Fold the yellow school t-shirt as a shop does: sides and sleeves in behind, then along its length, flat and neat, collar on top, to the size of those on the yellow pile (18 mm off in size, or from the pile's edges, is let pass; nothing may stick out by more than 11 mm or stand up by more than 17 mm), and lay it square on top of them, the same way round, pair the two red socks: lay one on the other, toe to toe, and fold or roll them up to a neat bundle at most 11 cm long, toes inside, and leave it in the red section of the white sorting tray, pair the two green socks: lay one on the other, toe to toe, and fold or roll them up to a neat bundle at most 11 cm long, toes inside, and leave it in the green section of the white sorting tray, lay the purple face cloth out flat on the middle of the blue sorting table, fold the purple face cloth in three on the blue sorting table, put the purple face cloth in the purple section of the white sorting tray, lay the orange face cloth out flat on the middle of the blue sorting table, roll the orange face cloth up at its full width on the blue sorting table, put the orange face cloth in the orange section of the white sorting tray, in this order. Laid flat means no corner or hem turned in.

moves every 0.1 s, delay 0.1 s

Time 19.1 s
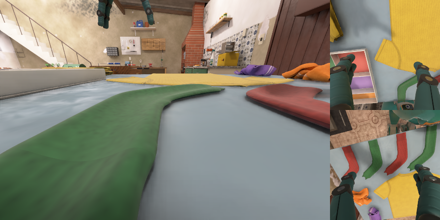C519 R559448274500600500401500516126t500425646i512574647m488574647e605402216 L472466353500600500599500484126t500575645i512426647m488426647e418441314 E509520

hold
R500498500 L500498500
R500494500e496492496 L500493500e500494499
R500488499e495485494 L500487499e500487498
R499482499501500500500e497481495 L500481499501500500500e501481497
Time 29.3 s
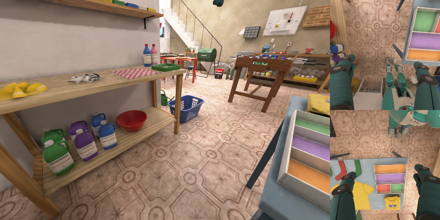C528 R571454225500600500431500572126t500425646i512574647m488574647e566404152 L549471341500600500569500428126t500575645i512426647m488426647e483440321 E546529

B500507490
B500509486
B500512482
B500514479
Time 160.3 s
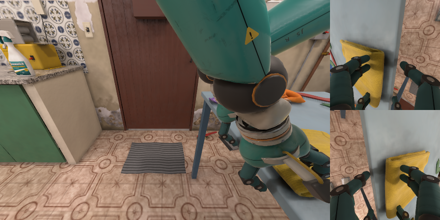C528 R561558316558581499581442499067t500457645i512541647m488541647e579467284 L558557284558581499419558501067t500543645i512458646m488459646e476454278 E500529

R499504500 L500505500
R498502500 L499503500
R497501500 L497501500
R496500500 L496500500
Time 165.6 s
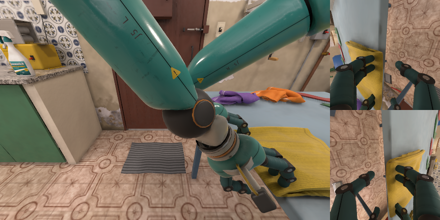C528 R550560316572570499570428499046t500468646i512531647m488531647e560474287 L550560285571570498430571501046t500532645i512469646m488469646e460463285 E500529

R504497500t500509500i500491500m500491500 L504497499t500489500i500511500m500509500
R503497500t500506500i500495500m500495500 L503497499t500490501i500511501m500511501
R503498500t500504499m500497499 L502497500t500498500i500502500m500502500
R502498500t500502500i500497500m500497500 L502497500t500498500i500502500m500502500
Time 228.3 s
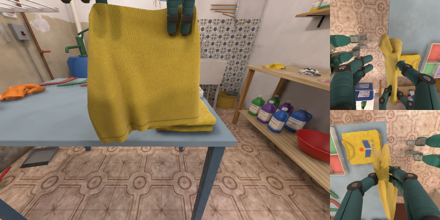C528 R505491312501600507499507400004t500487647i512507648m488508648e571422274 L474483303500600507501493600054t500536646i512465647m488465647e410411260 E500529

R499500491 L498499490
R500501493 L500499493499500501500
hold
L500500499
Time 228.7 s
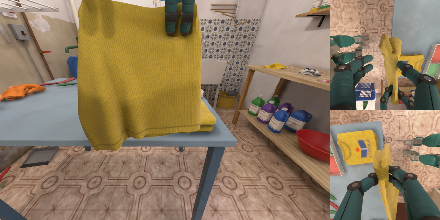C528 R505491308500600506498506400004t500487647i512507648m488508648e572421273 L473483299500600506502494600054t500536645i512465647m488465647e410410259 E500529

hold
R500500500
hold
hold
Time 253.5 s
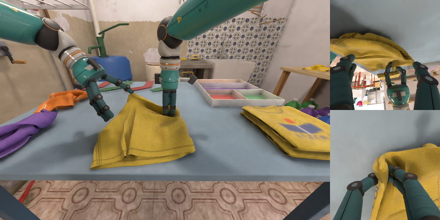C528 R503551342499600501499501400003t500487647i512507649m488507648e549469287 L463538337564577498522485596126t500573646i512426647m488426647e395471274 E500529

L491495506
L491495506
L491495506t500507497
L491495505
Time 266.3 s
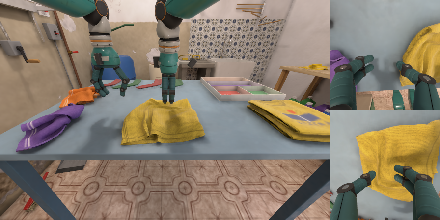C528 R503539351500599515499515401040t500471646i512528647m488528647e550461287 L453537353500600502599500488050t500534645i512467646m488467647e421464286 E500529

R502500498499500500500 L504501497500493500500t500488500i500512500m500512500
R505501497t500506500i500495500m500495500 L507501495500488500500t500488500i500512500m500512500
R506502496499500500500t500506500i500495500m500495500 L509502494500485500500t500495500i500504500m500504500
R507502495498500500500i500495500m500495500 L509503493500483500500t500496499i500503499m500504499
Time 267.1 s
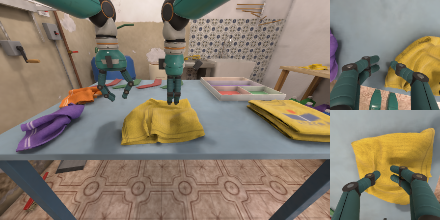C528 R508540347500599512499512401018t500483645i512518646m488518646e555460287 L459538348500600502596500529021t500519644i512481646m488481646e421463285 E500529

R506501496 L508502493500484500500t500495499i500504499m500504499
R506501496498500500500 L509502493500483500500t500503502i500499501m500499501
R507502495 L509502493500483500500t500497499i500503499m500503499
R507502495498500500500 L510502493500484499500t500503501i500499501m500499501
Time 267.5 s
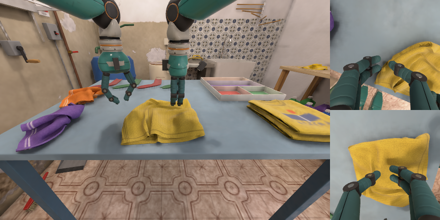C528 R510541345500600510499510400019t500481646i512518647m488518647e558460287 L463540345499600502586500552018t500517645i512482646m488483646e421462286 E500529

R506502495 L509502493500484499500
R506501495498500500500 L508502493499483500500
R506501495 L508503494499483500500
R506502495498500500500 L509503494500484500500
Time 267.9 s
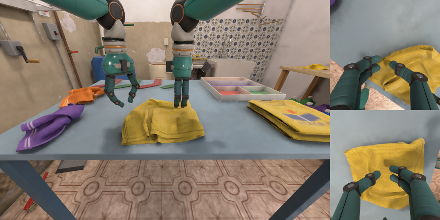C528 R513541343500600507499507400019t500481646i512518647m488518647e561459287 L467540342499600501570500571020t500519645i512482647m488482647e422461286 E500529

R506502495 L509504494500484500500
R506502495498499500500 L508503494500483500500
R506502495 L507503493500483499500
R506502495498500500500 L508503493500484499500
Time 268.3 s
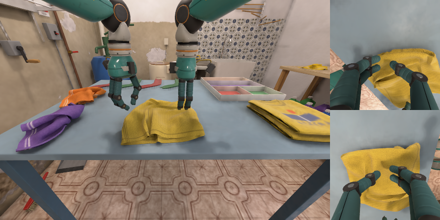C528 R516542341500600505500505400019t500481646i512518647m488518647e564459287 L470542340500600501550499586020t500519645i512482647m488482647e423461286 E500529

R507501496 L508503493499484500500
R506501496498500500500 L509502493499484500500
R506501496 L508502493500483500500
R506501496499500500500 L508502493500483500500e504495500
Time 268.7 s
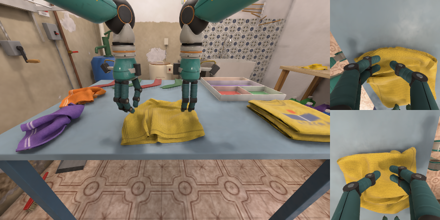C528 R518543339500600502499502400019t500481646i512518647m488518647e567459286 L474543337500600500528500596020t500519645i512482647m488482647e424460286 E500529

R506501496499500500500 L509502494500484499500e505495501
R505502496498500500500 L508501495500486499500
R505503496 L506503495499488500500
R504502498499500500500 L505501496500491500500
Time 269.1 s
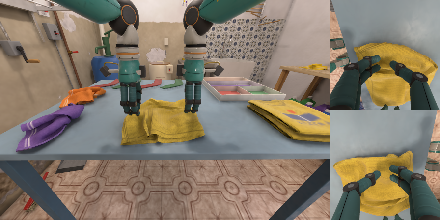C528 R521544337500600500499500400019t500481646i512518647m488518647e569459286 L477544334500600500507500600020t500519645i512482647m488482647e426459286 E500529

R503501499 L504501497500493500500
R502501499
hold
hold
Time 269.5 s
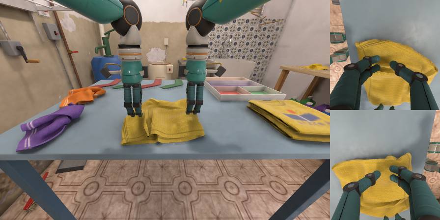C528 R522544337500600500499500400019t500481646i512518647m488518647e570459286 L478544333500600500501500600020t500519645i512482647m488482647e426459286 E500529

hold
R500502500 L500502500
R500504499 L500505500
R500507499 L500509500
R501509499 L500511499
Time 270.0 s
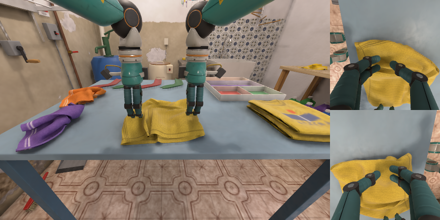C528 R522545336500600500499500400019t500481646i512518647m488518647e570459286 L478546333500600500501500600020t500519645i512482647m488482647e426459286 E500529

R501510499 L500512499
R501509499 L500511500
R500509500 L500510500
R500508501 L500508499
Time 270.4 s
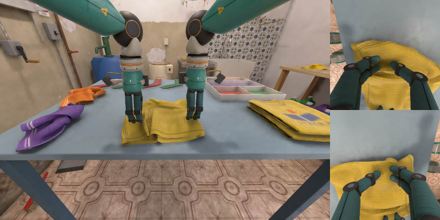C528 R522550336500600500499500400019t500481646i512518647m488518647e570462286 L478551333500600500501500600020t500519645i512482647m488482647e427463287 E500529

R500506501 L500506499
R500504500 L500505500
L500503500500499500500
hold
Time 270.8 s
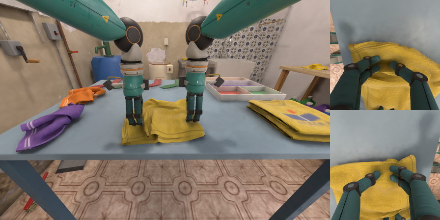C528 R522552336500600500499500400019t500481646i512518647m488518647e569463287 L478553333500600500500500600020t500519645i512482647m488482647e427464287 E500529

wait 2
R500501500
L500501500
R500502500 L500502500
L500502500
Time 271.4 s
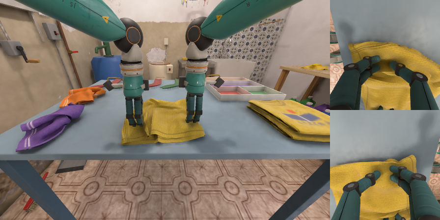C528 R522552336500600500499500400019t500481646i512518647m488518647e569463287 L478553333500600500500500600020t500519645i512482647m488482647e427464287 E500529

R500502500 L500502500
Rt500499500
L500502500
R500501500
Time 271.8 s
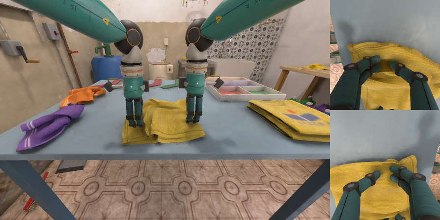C528 R522552336500600500499500400020t500481646i512518647m488518647e569464287 L478554333500600500500500600020t500519645i512482647m488482647e427465287 E500529

Ri500501500 L500502501
R500501500
L500501500
hold
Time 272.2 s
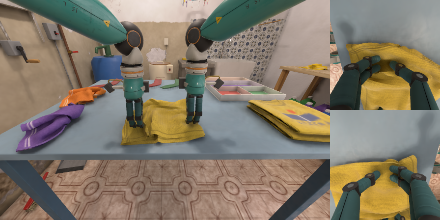C528 R522553336500600500499500400020t500481645i512518647m488518647e569464287 L478555333500600500500500600020t500519645i512482647m488482647e428465287 E500529

hold
R500501500
L500501500t500500501
hold
R500501500 L500502500
hold
L500502500
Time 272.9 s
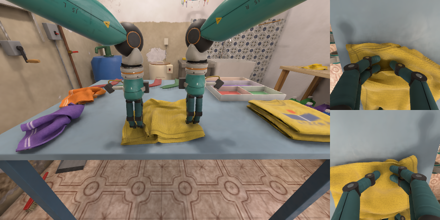C528 R522553336500600500499500400020t500481645i512518647m488518647e569464287 L478555333500600500500500600020t500519646i512482647m488482647e428465287 E500529

R500501500t500499500
R500502498 L500501498
R500501495 L500501496t500500499
R500501492 L500501494
R500501490 L500501492
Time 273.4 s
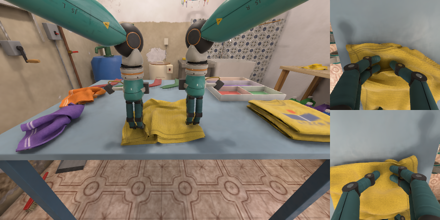C528 R522553335500600500499500400021t500480645i512518647m488518647e570463286 L478555332500600500500500600020t500519646i512482647m488482647e427465287 E500529

R500501488 L500501490t500499500
R500500486 L500500489
R500501485t500501500 L500501489
R500501486 L500501489
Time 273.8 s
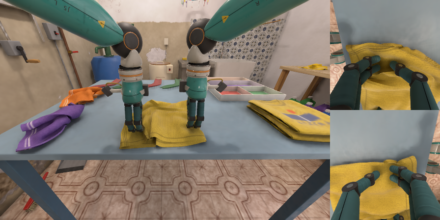C528 R522553329500600500499500400021t500480645i512518647m488518647e573461286 L478555328500600500500500600020t500519645i512482647m488482647e425464286 E500529

R500501486 L500501489
R500501486t500501500 L500501489
R500501486 L500501489
R501501488 L500501490
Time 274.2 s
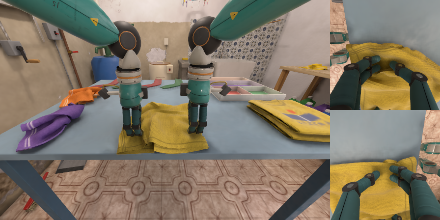C528 R522554323500600500499500400020t500480646i512518647m488518647e575459285 L478556323500600500500500600020t500519645i512482647m488482647e423462286 E500529

R500501490t500501500 L500501492
R500501492 L500501494
hold
Rm500501500
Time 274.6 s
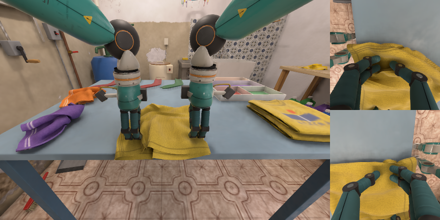C528 R522554320500600500499500400020t500481646i512518647m488518647e577458285 L478556320500600500500500600020t500519645i512482647m488482647e422461286 E500529

hold
hold
R502496499t500498499i500504500m500504500 L497495499t500503500i500497500m500497500
R504491498t500496499i500505500m500506500 L493490498500501500500t500505500i500496500m500496500
R505486496501500500500t500487499i500514500m500513500 L491485496501501500500t500515500i500488500m500488500
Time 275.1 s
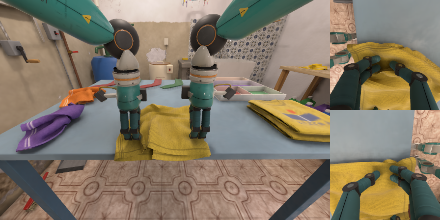C528 R522553319500600500499500400023t500480645i512520647m488520646e578456284 L477554319500600500500500600022t500520645i512481647m488481647e420460285 E500529

R505486493503500500500t500488500i500510500m500510500 L492486492503501500500t500511500
R503491488506500500500t500492501 L494492487506500500500t500507500
R501498481509500500500t500498501 L498499481509500500500
R501502477510500500500 L501502476510500500500
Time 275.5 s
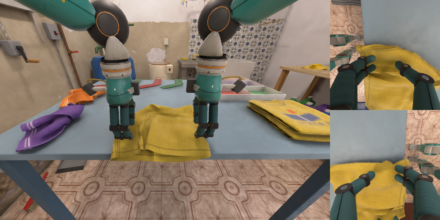C528 R524548315500600507499507400045t500468645i512530647m488530646e582451282 L474550315500600507501493600044t500532646i512470647m488471647e415454283 E500529

R501503475510500500500 L501503472510500500500
R500504477510500500500 L500505474510500500500
R500504480511500500500 L498507477511500500500
R500506484513500500500e495500501 L499508482513500500500e502504501
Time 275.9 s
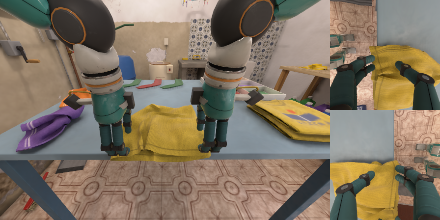C528 R524550306500598522500522402045t500468646i512531647m488531646e583448281 L474551305500597522501478597045t500532646i512469647m488470647e413452282 E500529

R500508488514500500500 L500509485514500500500
R499511490515500500500 L500509487514500500500
R500513490515500500500 L499510489515499500500
R500513492515500500500 L500511491515500500500
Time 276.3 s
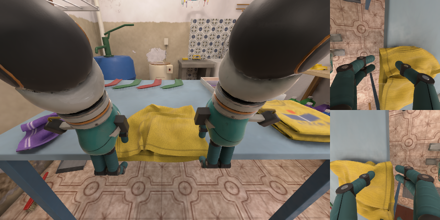C528 R524553301500591542500542409045t500469646i512531647m488531646e580453283 L474555299500591542501458591045t500532646i512469647m488470647e414459283 E500529

R500512495515500500500e489525506 L500512493515500500500e511526505
R499512497513500500500 L500512497513500500500e512524505
R500512499511500500500 L501511499512500500500e510522503
R500510500509500500500 L500509500509500500500e507519501
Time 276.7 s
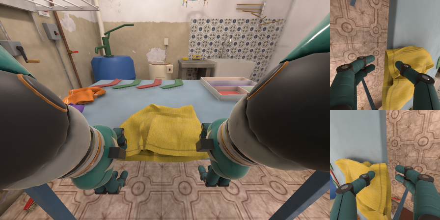C528 R524558299500580559500559420045t500469646i512531647m488531646e576464285 L474560297500580560501440580045t500532646i512469647m488470647e419469285 E500529

R500507500507500500500 L500506500506500500500
L500504500503500500500
hold
hold
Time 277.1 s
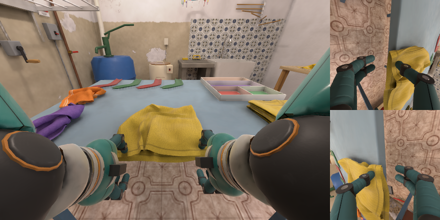C528 R524561299500575566500566425045t500468646i512531647m488531646e575468286 L474562297501575566500434575045t500532646i512469647m488470647e420473285 E500529

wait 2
R500501501
hold
R500501501
R500501500501500500500 L500501500
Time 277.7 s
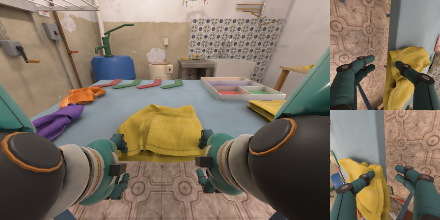C528 R524561300500576566500566424045t500468646i512531647m488531646e575468286 L474562297501575566501434575045t500532646i512469647m488470647e420473285 E500529

R500502499502500500500 L500502500502500500500
R500503497504500500500 L500503499504500500500
R500503496506500500500 L500503499506500500500
R500503496507500500500 L501504499507500500500
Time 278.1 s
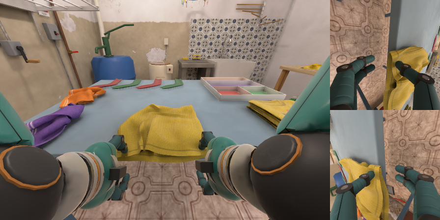C528 R524562299500572570500570428045t500468646i512531647m488531646e573471286 L474563297501572570500430572045t500532646i512469647m488470647e421476285 E500529

R500504496507500500500 L501504499507500500500
R499504496507500500500 L500503499507500500500t500499500
R500503497506500500500 L500502500506500500500
R501502498505500500500t500501499 L500501500505499500500
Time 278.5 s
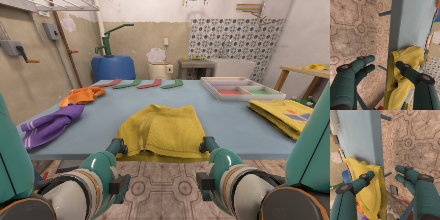C528 R524563297500564576500576436046t500467646i512531647m488531646e569476286 L474564297501564577500423564046t500533646i512469647m488470647e433474287 E500529

R500501499503500500500 Lt500498500
hold
L500500500500500501500t500498500
hold
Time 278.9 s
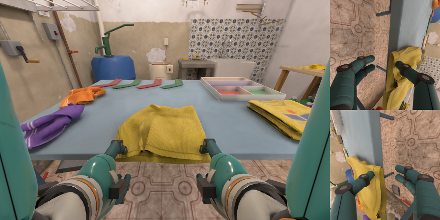C528 R524563297500562578500578438046t500468645i512531647m488531646e565475287 L474564297500562578500422562045t500532646i512469647m488470647e436474287 E500529

Re488493501 Lt500498499e512493501
hold
hold
Rt500502500
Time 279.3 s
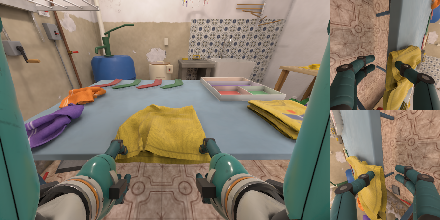C528 R524563297500562578500578438046t500468645i512531647m488531646e562473287 L474564297500562578500422562045t500531645i512469647m488470647e439472288 E500529

hold
Rt500504500i500496500m500496500 Lt500496500i500505500m500504500
R500498502t500505500i500495500m500495500 L500498502t500498500i500503500m500502500
R499497504t500502500i500498500m500498500 L500496504t500494499i500505499m500505499
R499496504t500506499i500496499m500496499 L501495504500501500500t500496500i500506500m500505500
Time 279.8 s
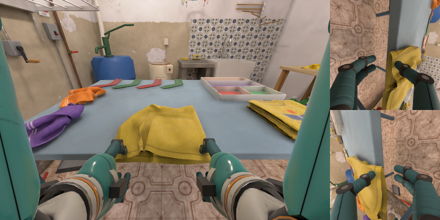C528 R524562298500562578500578438039t500471645i512527647m488527646e562472287 L474563298500562578500422562039t500529645i512473647m488472647e439471288 E500529

R499496504t500506500i500493500m500493500 L501495503t500492501m500509500e493498500
R499496504t500503500i500499500m500499500 L500495503t500491501i500505500m500504500
R499496504t500503500i500497500m500498500 L499496504t500493500i500508500m500508500
R499496503t500502500i500497500m500498500 L500496504t500494500i500505500m500505500
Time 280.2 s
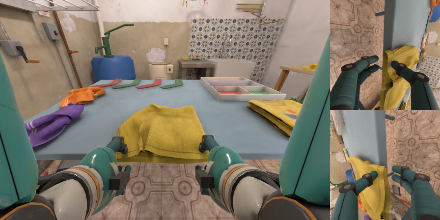C528 R524561299500562578500578438031t500476645i512524646m488524646e563470287 L474561299501562578501422562023t500520646i512480647m488480647e437469288 E500529

R500497502t500504500i500495500m500496500 L500496503t500495500i500505500m500505500
R500497502t500504500i500496500m500496500 L500497503t500495500i500505500m500505500
R500497503t500504500i500496500m500496500 L500497503t500495500i500505500m500505500
R500498503t500504500i500496500m500496500 L500498502t500495500i500505500m500505500
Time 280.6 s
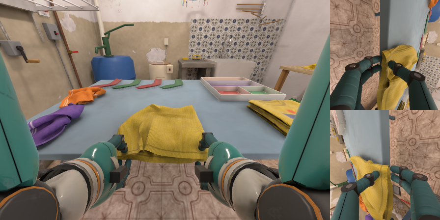C528 R523559300500562578500578438022t500480645i512519646m488520646e563469287 L474559301501562578501422562011t500514646i512486647m488486647e436467288 E500529

R501499502t500504500i500496500m500496500 L501498501t500495500i500506500m500505500
Rt500504500i500496500m500496500 Lt500495500i500506500m500505500
Rt500504500i500496500m500496500 Lt500494500i500506500m500505500
Rt500504500i500495500m500496500 Lt500494500i500506500m500506500
